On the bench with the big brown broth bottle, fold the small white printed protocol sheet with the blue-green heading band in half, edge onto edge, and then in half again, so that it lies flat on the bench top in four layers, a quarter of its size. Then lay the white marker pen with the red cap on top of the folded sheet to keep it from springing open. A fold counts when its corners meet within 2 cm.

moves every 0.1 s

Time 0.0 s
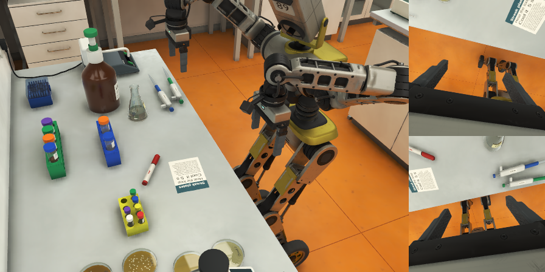C540 R477650530500600500462500593110e502608596 L542658438500600500462500593110e614610435

hold
hold
L500500499500500501500
L499501498501500502500
L499502497502501504500
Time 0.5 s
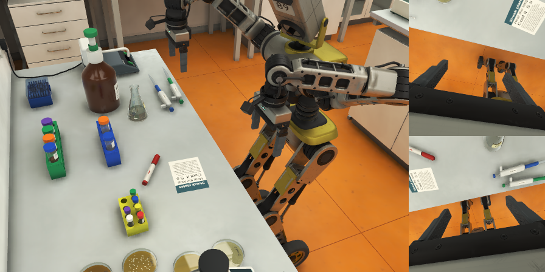C540 R477650530500600500462500593110e502608596 L542658438498600501463498593110e614611434

L499502496503501506500
L498503496503501507500
L497504496503502508500
L496504495504502509500e511525488
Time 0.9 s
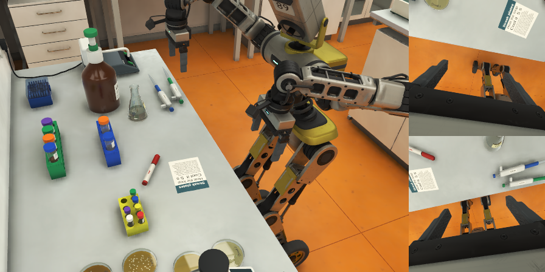C540 R477650530500600500462500593110e502608596 L541660436486599506466490593110e619617431

L495505494505502511500
L495506492505502512500
L495507491505502513500
L494509490505503513500
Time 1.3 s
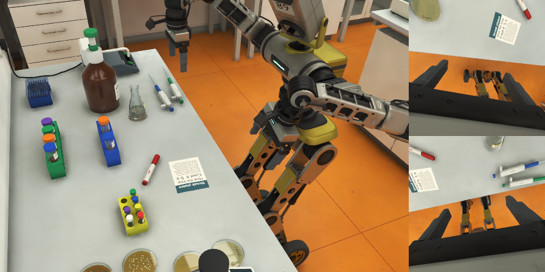C540 R477650530500600500462500593110e502608596 L538663432468594515472476593110e624632426

L494513488505504513500
L493518486505505512500
L492525486504506510500
L489532488504508507500e493545496
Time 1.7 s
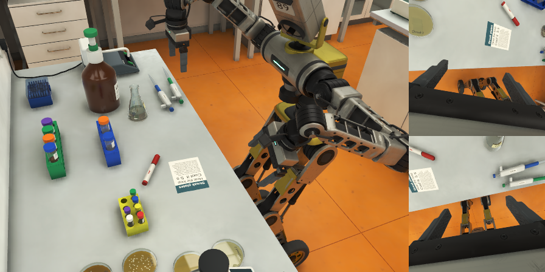C540 R477650530500600500462500593110e502608596 L535672426455586525485465593110e625653422

L484538493503512505500e484545497
L478541501501516505500e475544498
L474541510500518503500e469540500
L469537518498520502500e462533501
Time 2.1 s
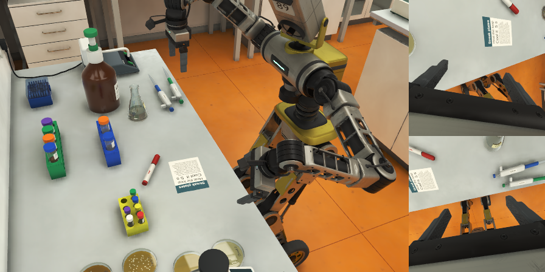C540 R477650530500600500462500593110e502608596 L525689428458582538511463592110e615672422

L465533526496523503500e457527503
L463529532494525503500e454521505
L463524536492526502500e451512506
L464518537490526502500e450506508
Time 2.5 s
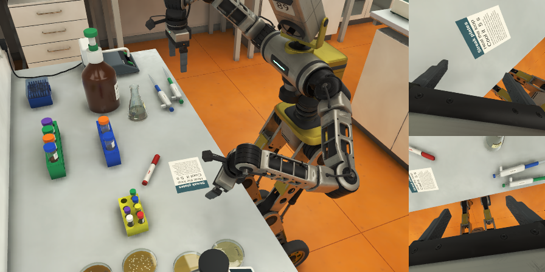C540 R477650530500600500462500593110e502608596 L508702443471585543548474584110e594681423

L467514536489526502500e452501510
L472511534487526501500e455496511
L477508529486524500500e459490511
L481505523486522499500e464486510
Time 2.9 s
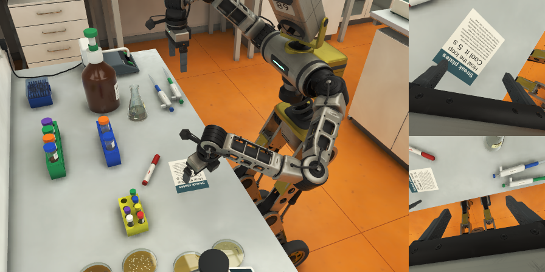C540 R477650530500600500462500593110e502608596 L497706457486593534577488563110e574679428

L484503517486520499500e468484510
L487502512485518498500e473484510
L489501508486516498500e477484510
L491500504488514498500e481486509
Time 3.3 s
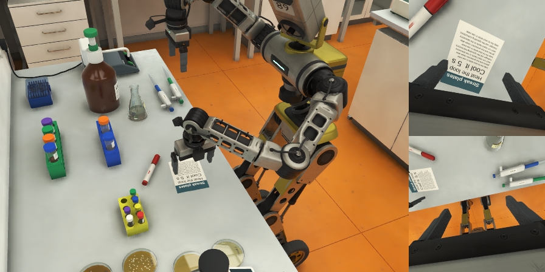C540 R477650530500600500462500593110e502608596 L491707461496599516591497541110e561672433

L493499501489511498500e486487507
L495498500490509499500e488489506
L496497500492507499500e491491505
L497498499494505499500e493493504
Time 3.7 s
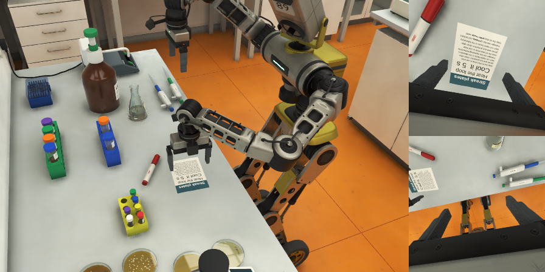C540 R477650530500600500462500593110e502608596 L489706461500600502596500529110e555667436

L497499499497503499500
L499500500
hold
hold
L499506500499500500500
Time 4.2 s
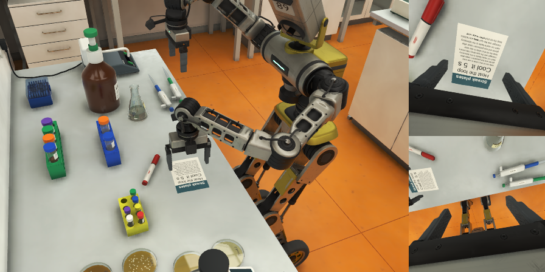C540 R477650530500600500462500593110e502608596 L488706461500600500596500528110e554666437

L498513500
L498518501
L499520500500501501500
L499517500
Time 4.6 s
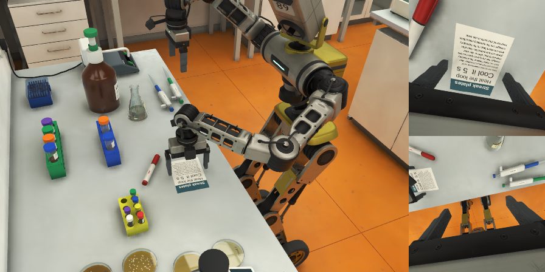C540 R477650530500600500462500593110e502608596 L487713461500600499596500527110e554669437

L500512500
L500507500
L500504500
hold
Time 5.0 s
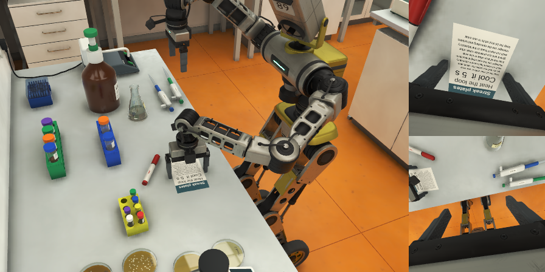C540 R477650530500600500462500593110e502608596 L487716461500600500596500527110e555671437

hold
L500503500500499500490
L500502500500500500475
hold
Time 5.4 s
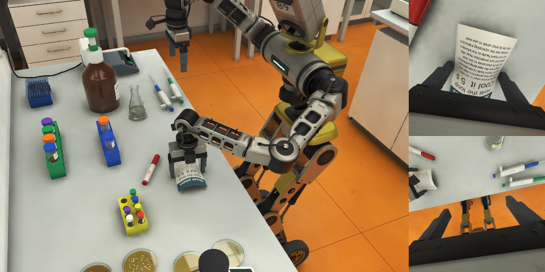C540 R477650530500600500462500593110e502608596 L488716462500600500596500527085e555671437

L500501500500500500490
L500500499500499500490
L500500500500499500490
L500499500499500500490
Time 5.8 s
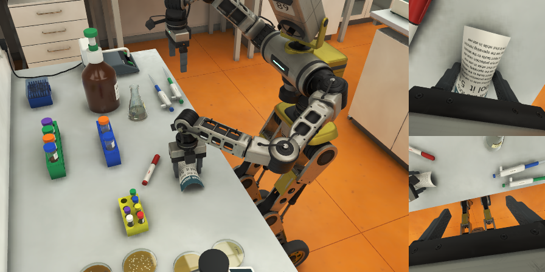C540 R477650530500600500462500593110e502608596 L487716461500600500596500528065e555671437

L500499500500501500490
L500498500500500501490
L500498500500500501490
L500499500500500500490
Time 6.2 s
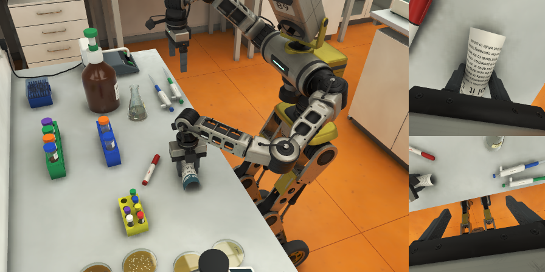C540 R477650530500600500462500593110e502608596 L488715462499600500596501527045e555671437

L499500500500500500490
L499500500500500500490
L500500500500500500490
L500500500500500500490
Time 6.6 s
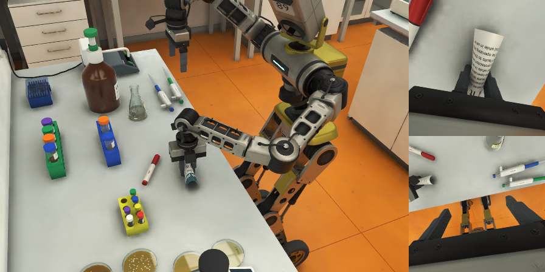C540 R477650530500600500462500593110e502608596 L487715462499600500596501527025e555671437

L500500500500500500490
L500500500500500500490
L500500500500500500492
hold
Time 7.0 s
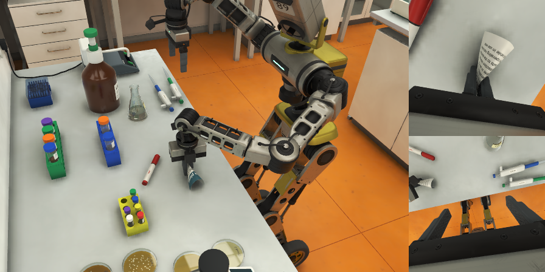C540 R477650530500600500462500593110e502608596 L487715462499600500596501527004e555671437

hold
hold
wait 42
L500500500500500500540
L500500500500500500540
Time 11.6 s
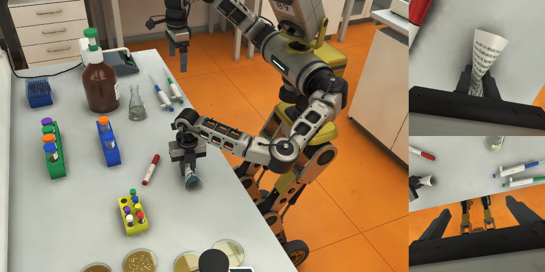C540 R477650530500600500462500593110e502608596 L487715461499600500596501527038e555671437

L500500500500500500530
hold
hold
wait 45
L500500501500500500530
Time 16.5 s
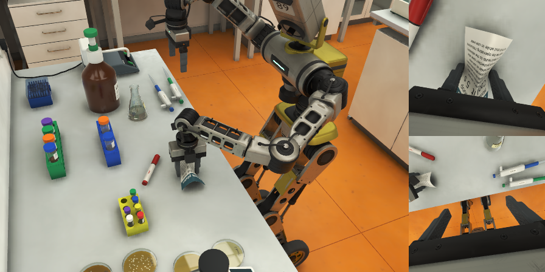C540 R477650530500600500462500593110e502608596 L487715461499600500596501527052e555671437

L499499505
L497498510
L495498518
L494498523
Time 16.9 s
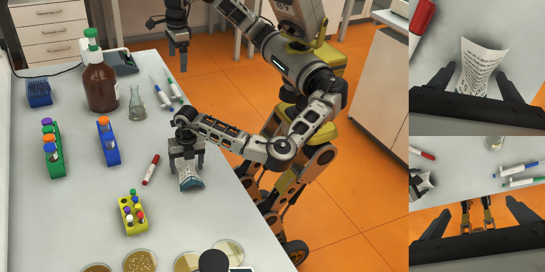C540 R477650530500600500462500593110e502608596 L486715466499600500596501527082e552671439

L494499520
L496500513
L499500507
hold
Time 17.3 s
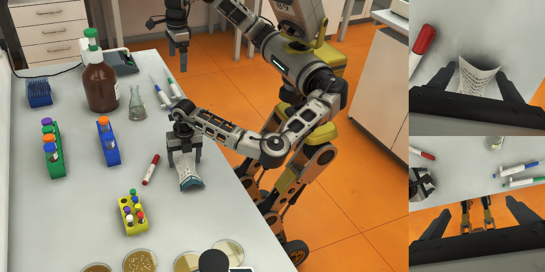C540 R477650530500600500462500593110e502608596 L484715472499600499596501527082e549671442

hold
L500500500500500500460
L500500500500500500460
L500500500500500500490
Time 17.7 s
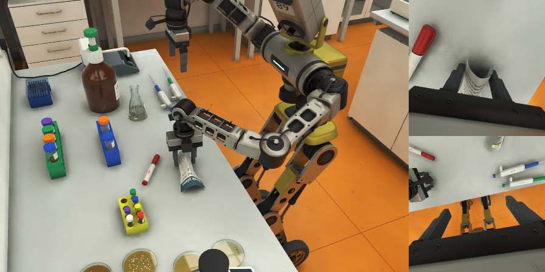C540 R477650530500600500462500593110e502608596 L484715473499600499596501527042e549671442

L500500500500500500490
L500500500500500500490
L500500500500500500490
L500500500500500500490
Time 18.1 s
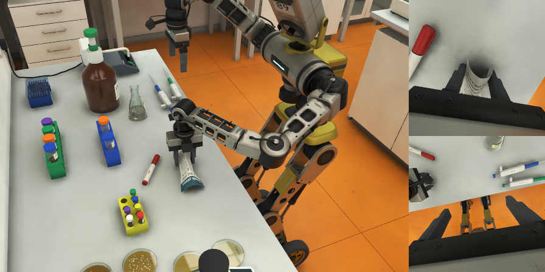C540 R477650530500600500462500593110e502608596 L484715473499600499596501527044e549671442

L500500500500500500490
L500500500500500500490
L500500500500500500490
L500500500500500500490
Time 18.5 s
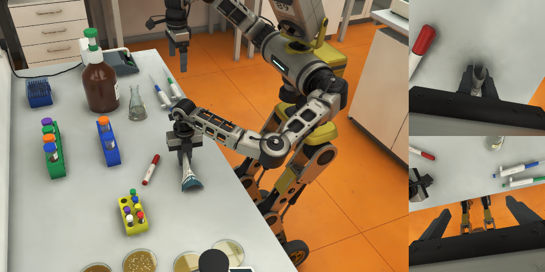C540 R477650530500600500462500593110e502608596 L484715473499600499596501527020e549671442

L500500500500500500490
L500500500500500500496
hold
L500500500500500500505
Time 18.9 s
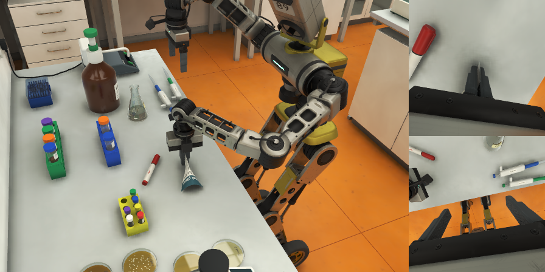C540 R477650530500600500462500593110e502608596 L484715473499600499596501527002e549671442

hold
L500500500500500500540
L500500500500500500540
L500500500500500500518
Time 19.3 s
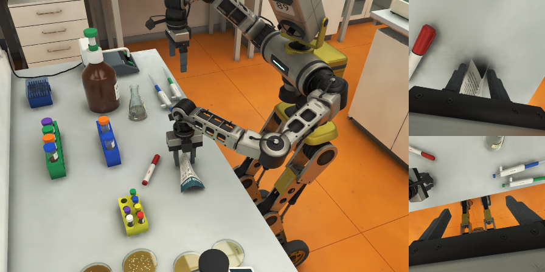C540 R477650530500600500462500593110e502608596 L484715473499600499596501527044e549671442

hold
L500500499500500500529
L501500494
L504500486
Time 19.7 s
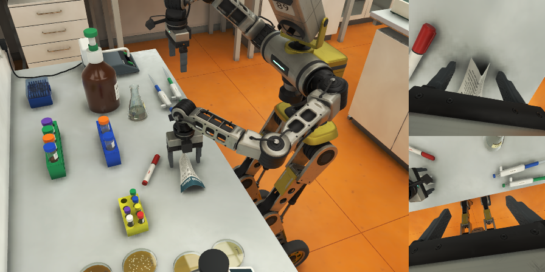C540 R477650530500600500462500593110e502608596 L485714471499600499596501527082e550671442

L507500477e512496487
L509500469
L509500465
L509500466
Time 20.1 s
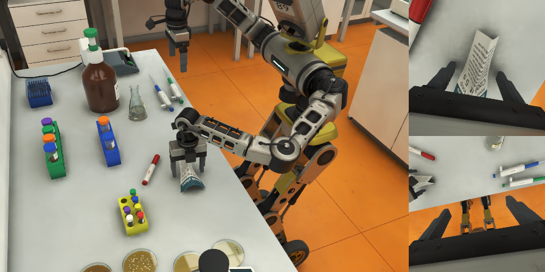C540 R477650530500600500462500593110e502608596 L488714459499600499596501527082e556670436

L507500473
L505500482
L503500491
hold
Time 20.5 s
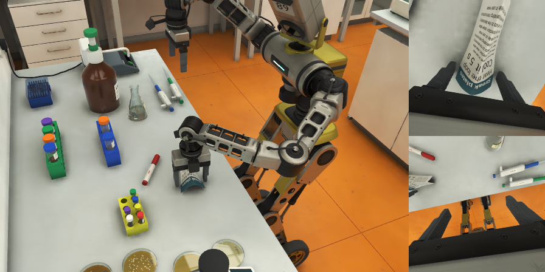C540 R477650530500600500462500593110e502608596 L491714450499600500596501527082e560669433

hold
L500500501500500500460
L500500500500500500460
L500500500500500500460
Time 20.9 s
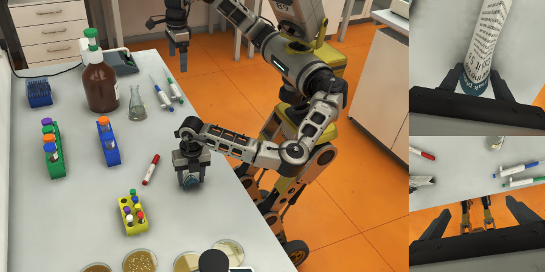C540 R477650530500600500462500593110e502608596 L491714450499600500596501527043e560669433

L500500500500500500490
L500500500500500500490
L500500500500500500490
L500500500500500500490
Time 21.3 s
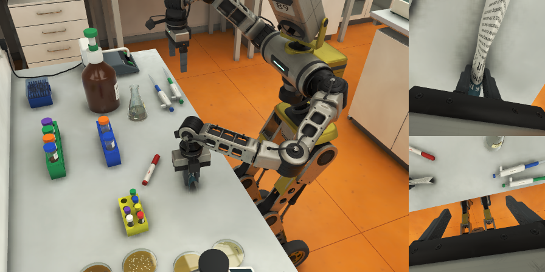C540 R477650530500600500462500593110e502608596 L491714450499600500596501527023e560669433

L500500500500500500490
L500500500500500500490
L500500500500500500494
hold
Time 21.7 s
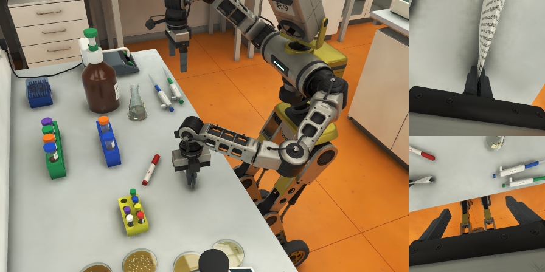C540 R477650530500600500462500593110e502608596 L491715450499600500596501527003e560669433

hold
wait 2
L500499501499500504497
L501499501497500510500
L503500500495500517505
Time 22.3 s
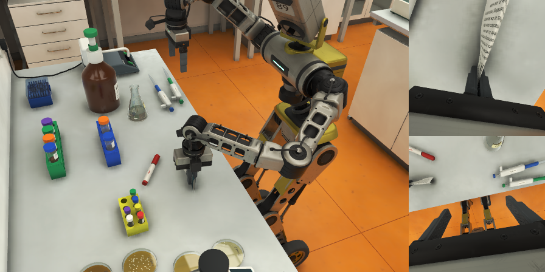C540 R477650530500600500462500593110e502608596 L491714451492600497596508527002e563670431

L504499500494500523500
L505499500493500526497
L505499501492500527500
L504499502493500527505
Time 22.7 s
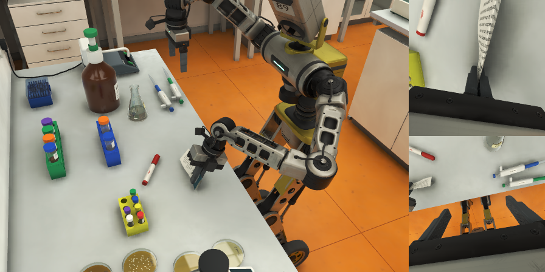C540 R477650530500600500462500593110e502608596 L493714451456589487585546524002e580673424

L504499502494500525500
L503499501495500519500
L502499501496500513497
L499498500
